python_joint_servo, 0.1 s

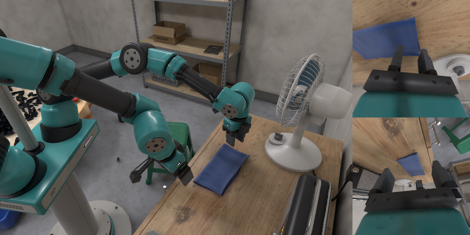R joints -13 32 108 -17 30 -27, 631 -150 976, 22 24 -95, -79 61 -3, 88. L joints -13 66 52 -17 67 -28, 816 96 897, 1 -7 -100, 75 66 -4, 37. Camera 737 -603 1525, -17 78 -60, 98 18 -4
right.servo_j([-0.230, 0.559, 1.882, -0.301, 0.525, -0.480])
right.gripper.move(0.088)
left.servo_j([-0.234, 1.152, 0.899, -0.300, 1.167, -0.489])
left.gripper.move(0.037)

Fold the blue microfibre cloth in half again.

right.servo_j([-0.184, 0.443, 2.007, -0.238, 0.467, -0.521])
right.gripper.move(0.094)
left.servo_j([-0.230, 1.180, 0.849, -0.293, 1.209, -0.194])
